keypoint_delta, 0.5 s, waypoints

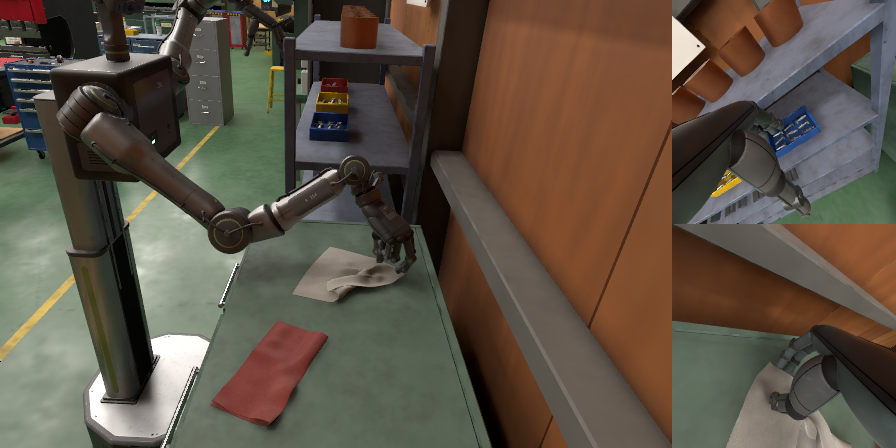R 164 591 926, 0 100 1, 80 0 -60, 41, tips 18 26 148, 28 85 149, 8 85 149, -12 48 78, -25 47 71. L -247 210 1701, 0 100 0, -100 0 2, 114, tips 18 13 147, 25 -124 148, 5 -125 149, -15 -125 145, -33 -123 122. Camera 1707, 2 47 88, 100 -5 0

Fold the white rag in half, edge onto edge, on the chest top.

R501520498495500505501500497t500500500i500500500m500500500l500500500 L500500500500500499500500499t500500500
